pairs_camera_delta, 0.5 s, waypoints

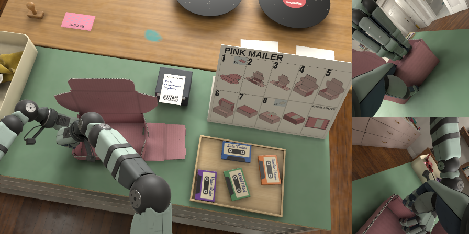R -333 93 1059, -2 36 93, -100 -4 -1, 0, tips 10 38 103, 17 37 104, 3 40 103, -10 38 102. L -335 65 1145, 20 41 89, -98 -1 22, 6, tips 12 -31 104, 18 -49 105, 3 -49 104, -10 -49 101. Base. Camera 1100, 1 -38 -92

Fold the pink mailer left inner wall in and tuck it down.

R: position x=+5 y=+9 z=+20 rotation rx=-1.3 ry=+1.0 rz=+0.0 thumb thumb_x=+3 thumb_y=+4 thumb_z=-1 index index_x=+0 index_y=-1 index_z=-1 middle middle_x=+1 middle_y=-3 middle_z=+1 ring ring_x=+0 ring_y=+1 ring_z=+0 | L: position x=+0 y=-1 z=+1 rotation rx=-0.2 ry=+0.4 rz=+0.1 grip=+5 thumb thumb_x=+0 thumb_y=+3 thumb_z=+0 index index_x=+0 index_y=-3 index_z=+0 middle middle_x=+0 middle_y=-3 middle_z=+0 ring ring_x=+0 ring_y=-3 ring_z=+0 | base forward=+0 left=+0 turn_left=+0.0
